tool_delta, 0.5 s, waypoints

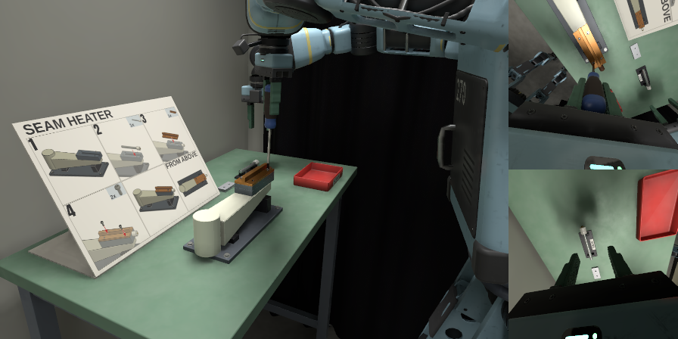R 22 229 1084, 1 100 0, 89 -1 -46, 52. L 40 130 808, -1 100 1, -33 -1 94, 29. Base. Camera 1239, 0 33 94, 100 -1 0

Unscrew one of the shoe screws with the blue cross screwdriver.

R500500500500499500500 L501501494500500463471
